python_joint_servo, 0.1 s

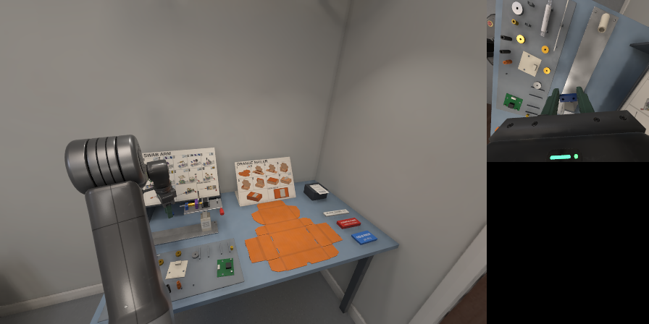R joints 11 38 72 0 71 -101, 585 -164 190, 0 1 -100, 100 0 0, 33. Torso joints 416. Camera -96 -59 707, 71 -58 -40, -63 -78 0
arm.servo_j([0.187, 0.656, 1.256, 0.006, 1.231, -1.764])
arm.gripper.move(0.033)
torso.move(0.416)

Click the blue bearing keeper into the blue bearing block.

arm.servo_j([0.257, 0.684, 1.146, 0.002, 1.305, -1.580])
arm.gripper.move(0.023)
